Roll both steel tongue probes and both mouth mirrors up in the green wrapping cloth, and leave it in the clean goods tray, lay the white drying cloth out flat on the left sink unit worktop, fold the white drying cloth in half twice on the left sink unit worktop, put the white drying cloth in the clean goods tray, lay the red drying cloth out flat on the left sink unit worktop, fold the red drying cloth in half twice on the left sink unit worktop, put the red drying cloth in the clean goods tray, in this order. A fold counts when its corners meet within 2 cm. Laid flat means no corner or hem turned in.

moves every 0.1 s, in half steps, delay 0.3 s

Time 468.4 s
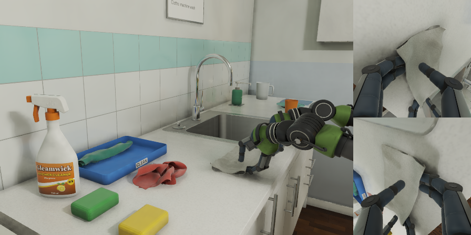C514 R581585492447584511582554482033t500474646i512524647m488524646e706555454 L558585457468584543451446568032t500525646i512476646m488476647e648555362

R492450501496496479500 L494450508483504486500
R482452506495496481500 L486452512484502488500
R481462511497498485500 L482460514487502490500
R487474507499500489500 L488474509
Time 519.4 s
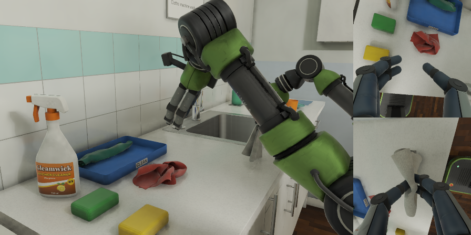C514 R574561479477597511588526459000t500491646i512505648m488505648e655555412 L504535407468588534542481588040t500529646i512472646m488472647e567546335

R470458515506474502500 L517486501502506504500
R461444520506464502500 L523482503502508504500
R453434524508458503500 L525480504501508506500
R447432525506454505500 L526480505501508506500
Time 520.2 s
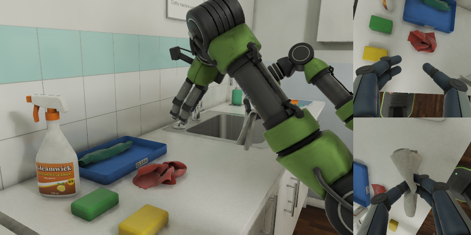C514 R565549484472596508595529486000t500491646i512505648m488505648e642551426 L508532408467587537548482586040t500529646i512472646m488472647e568547336

R394458518506454499500 L528478504502510504500
R391460518506454499500 L528478504502510504500
R390460517506454499500 L526478503501508506500
R390462517506454502500 L526478503501508506500
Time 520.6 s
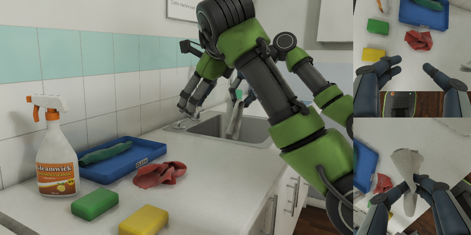C514 R551542488470595504595530512000t500491646i512505648m488505648e630544438 L513528409466585540553482583040t500529646i512472646m488472647e569547337

R390462517506454502500 L528478504502510507500
R391462518506456502500 L528478504502510507500
R391460518506456499500m500487494 L528478504502510504500
R395460517506456499500 L526480503502508504500
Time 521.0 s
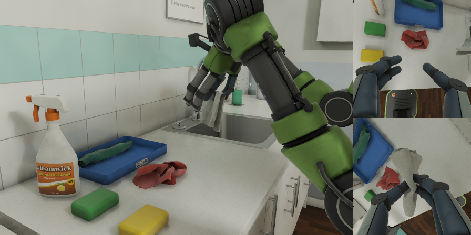C514 R532536491470595499589528537000t500491646i512505648m488505648e616532449 L517525410466584542558484580040t500529646i512472646m488472647e569547338

R408466514504462501500 L523482503502508504500
R429472510504470501500 L519486502
R458482505503480502500 L513490500500504503500
L508494499
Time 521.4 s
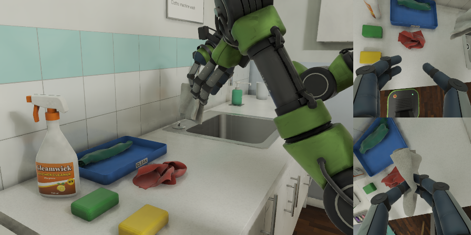C514 R514530495472596494577526559000t500491646i512505648m488504647e602514457 L521521411466583545562484577040t500529646i512472646m488472647e569546339

R496496499
R500496497502500501500
R501498498
hold
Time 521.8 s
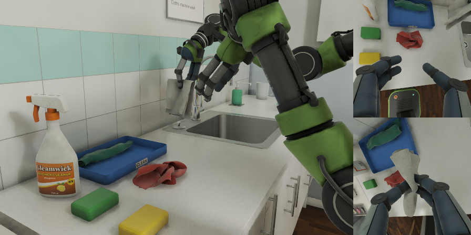C514 R507527496472596492569526567000t500492646i512505648m488504647e598507459 L522520411465582546564485575040t500529646i512472646m488472647e570546339

hold
B502502504
B511508516
B522516532
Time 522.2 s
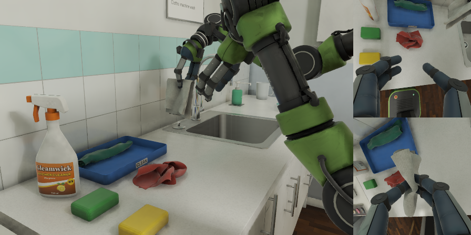C514 R507527496472596493569526567000t500492646i512505648m488504647e598507459 L522520411465582546564485575040t500529646i512472646m488472647e570546339

B531524547
B537529556
B539530558
B535527553
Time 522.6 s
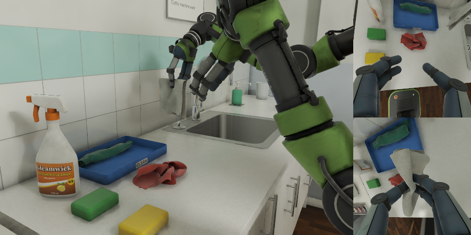C514 R491527487471595491565526572000t500492646i512505648m488504647e577506453 L513519403462582543559486579040t500529646i512472646m488472647e560546331

L516492500 B526521541
B515512524
hold
hold
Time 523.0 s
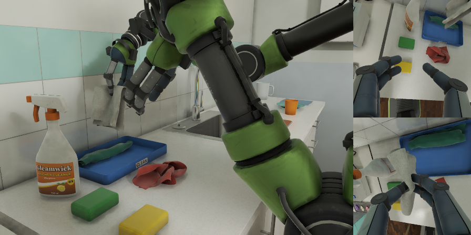C514 R447529455475596487552525582000t500492646i512504648m488504647e544507439 L481521376456582537545485588040t500529646i512472646m488472647e545546316

hold
hold
hold
hold
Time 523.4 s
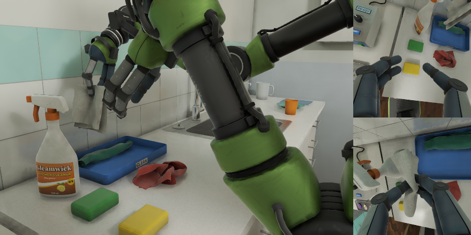C514 R445527450474596486550526583000t500492646i512504648m488504647e541507437 L482519372455582535543485589040t500529646i512472646m488472647e544546314

hold
hold
hold
hold
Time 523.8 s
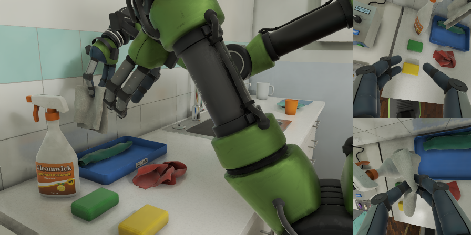C514 R443528450475596486550525583000t500492646i512504648m488504647e541507437 L479520372455582535543485589040t500529646i512472646m488472647e544546314

hold
hold
hold
hold
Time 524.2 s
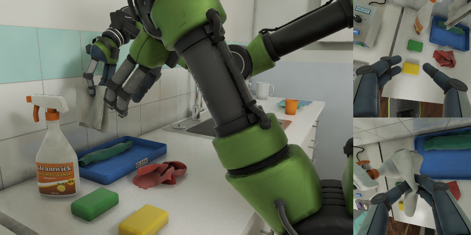C514 R444527450474596486550526583000t500492646i512504648m488504647e541507437 L481520372455582535543485589040t500529646i512472646m488472647e544546314

hold
hold
hold
hold
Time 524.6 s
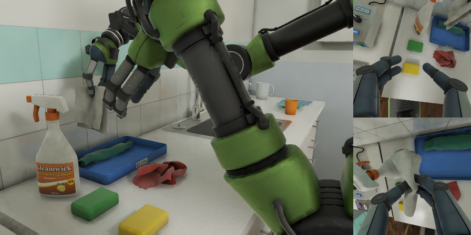C514 R443527450474596486550526583000t500492646i512504648m488504647e541507437 L480520372455582535543485589040t500529646i512472646m488472647e544546314

hold
hold
hold
hold
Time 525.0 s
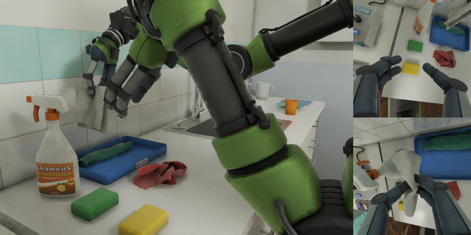C514 R443527450474596486550526583000t500492646i512504648m488504647e541507437 L480520372455582535543485589040t500529646i512472646m488472647e544546314

hold
R504500498 L501502498
R504510498e497508500 L501512498e497512500
R501528498e497524500 L501528498e497528500
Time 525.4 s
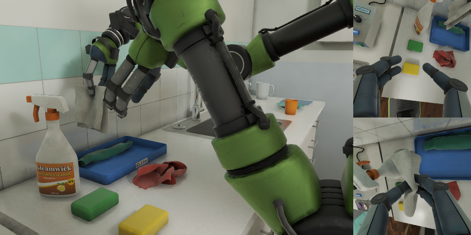C514 R443527450474596486550526583000t500492646i512504648m488504647e541507437 L480520372455582535543485589040t500529646i512472646m488472647e544546314

R501546498e497540500 L504546498e500546500
R501560498e500552500 L503560500e504556498
R501566498e500556500 L501566498e507560498
R504560498e500554500 L501560498e501558498
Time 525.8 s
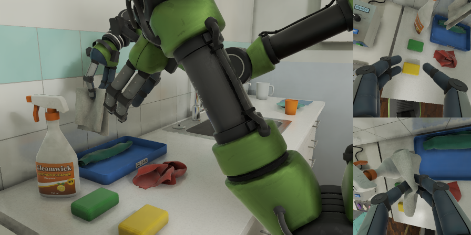C514 R444531450474596486550526583000t500492646i512504648m488504647e541510437 L480524372455582535543485589040t500529646i512472646m488472647e544550314

R504554498e497552500 L502556497e500556500
R504552498e497550500 L504554498e497554500
R501552498e497550500 L504554498e497554500
R501548498e496548502 L501548498e493552502
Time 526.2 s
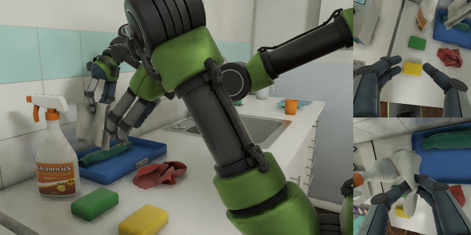C514 R444542450474596486550526583000t500492646i512504648m488504647e541520437 L480534372455582535543485589040t500529646i512472646m488472647e545560314

R501536498e494542501 L501536498e488546506
L501520498
hold
hold
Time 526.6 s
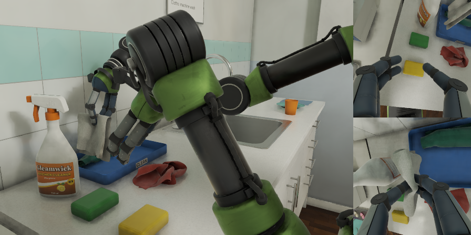C514 R443550450474596486550526583000t500492646i512504648m488504647e541529437 L480543372455582535543485589040t500529646i512472646m488472647e545568314

hold
hold
hold
hold
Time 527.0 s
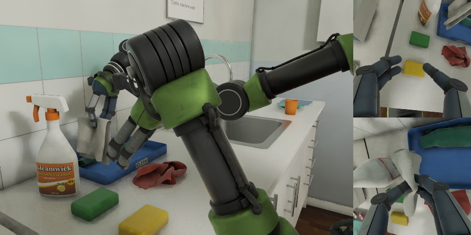C514 R443551450474596486550526583000t500492646i512504648m488504647e541530437 L480544372455582535543485589040t500529646i512472646m488472647e544570314

R502508501
R500516503499498502500
R499530507
R498540509497496500500
R501544511496498502500
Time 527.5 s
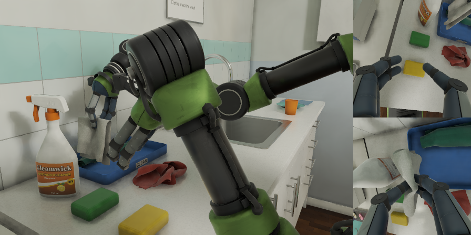C514 R443552450474596486550526583000t500492646i512504648m488504647e541530437 L480544372455582535543485589040t500529646i512472646m488472647e544570314

R504544514
R509540517496500502500
R514536521495502503500
R517530524493500505500
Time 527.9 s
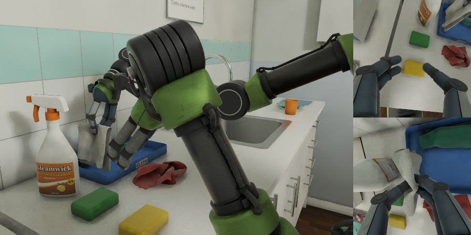C514 R443558452474595484548527583000t500492646i512504648m488504647e542531438 L480544372455582535543485589040t500529646i512472646m488472647e544570314

R520528526493500505500
R522528527493500505500
R522528527495500503500
R520522523495498503500
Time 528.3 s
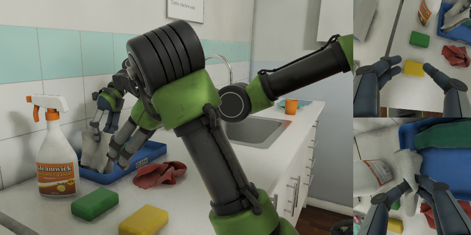C514 R445564456472594481548531582000t500492646i512504648m488504647e544533440 L480544372455582535543485589040t500529646i512472646m488472647e544570314

R516516518
R510510510
R505504504499500502500
R503500500
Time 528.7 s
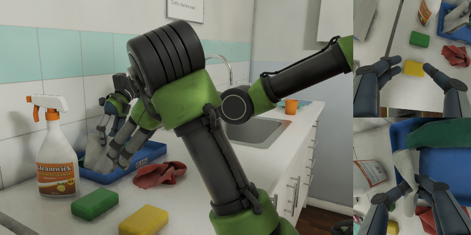C514 R448569460470593478547535581000t500492646i512504648m488504647e547535443 L480544372455582535543485589040t500529646i512472646m488472647e544570314

hold
hold
hold
R508504503
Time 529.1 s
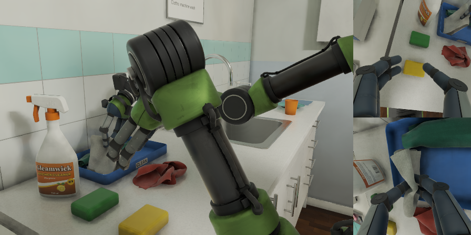C514 R448570461469592477547536581000t500492646i512504648m488504647e547535443 L480544372455582535543485589040t500529646i512472646m488472647e544570314

R510510510499500502500
R517518521496500502500
R522524527493498505500
R524530531492498504500
R524532531493498505500
R522532530493500505500
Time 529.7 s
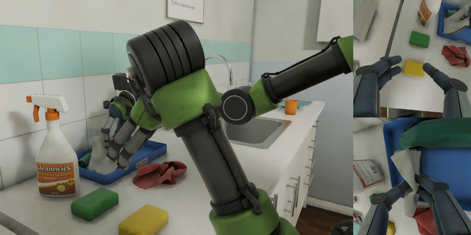C514 R450572463469592476546537581000t500492646i512504648m488504647e549535445 L480544372455582535543485589040t500529646i512472646m488472647e544570314

R522530527495500506500
R520530523
R518530522496500505500
R517530521496498505500
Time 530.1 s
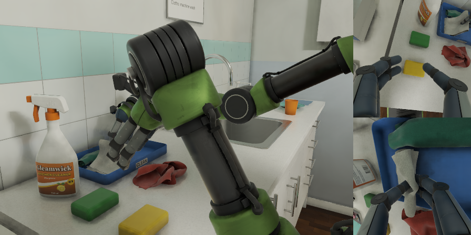C514 R453577469467590472545541579000t500492646i512504648m488504647e551535448 L480544372455582535543485589040t500529646i512472646m488472647e544570314

R515530520496498505500
R515524517
R513520513498500503500
hold
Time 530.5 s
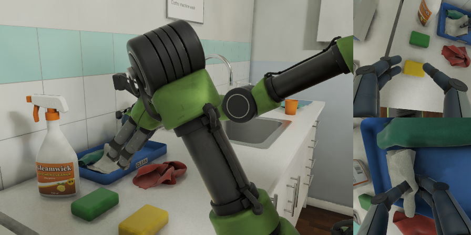C514 R456583473464588469543545579000t500492646i512504648m488504647e552534451 L480544372455582535543485589040t500529646i512472646m488472647e544570314

hold
hold
hold
hold
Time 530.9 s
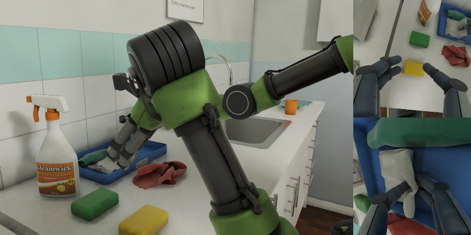C514 R457586475463587468542546578000t500492646i512504648m488504647e552533452 L480544372455582535543485589040t500529646i512472646m488472647e544570314

hold
hold
R504496495
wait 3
R506496502i500487494
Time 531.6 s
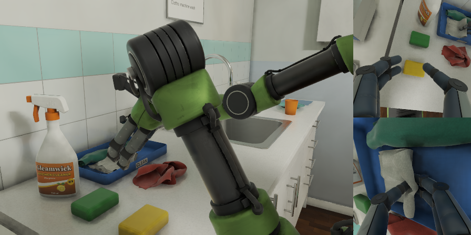C514 R457586475463587468542546578000t500492646i512504648m488504647e553534452 L480544372455582535543485589040t500529646i512472646m488472647e544570314

R509494507t500512494i500491495m500491495
R514492514503500500500t500499498i500504498m500504498
R518488519505502497500t500500499i500503499m500503499
R519480521511502493500t500490500i500512499m500512500
R519470518513502490500t500480500i500521499m500522500
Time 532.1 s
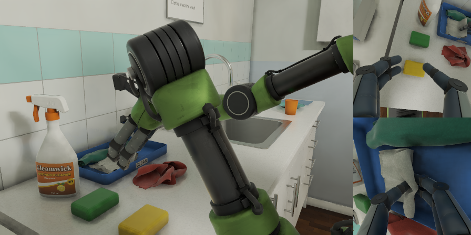C514 R458586476463587468542546578000t500492646i512505648m488505647e553534453 L480544372455582535543485589040t500529646i512472646m488472647e544570314

R514454511513502490500t500478500i500522500m500522500
R507442501511502489500t500486500i500514500m500514500
R499432489510502490500t500495500
R493430477512502491500i500501500m500501500
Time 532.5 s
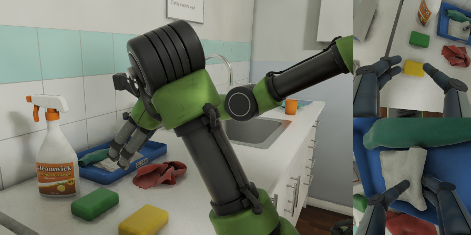C514 R461583479466590473544541580022t500479645i512519646m488519647e554536453 L480544372455582535543485589040t500529646i512472646m488472647e544570314

R486430466512502491500
R482432458512502491500
R483440461511502493500
R486452466509502495500
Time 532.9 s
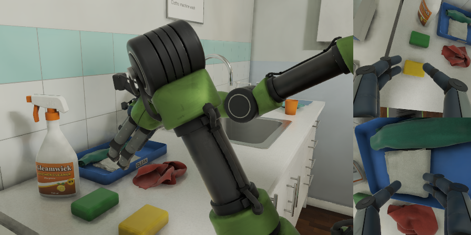C514 R460573478471593479547533582041t500470645i512528646m488528647e553536450 L480544372455582535543485589040t500529646i512472646m488472647e544570314

R492470478
hold
hold
hold
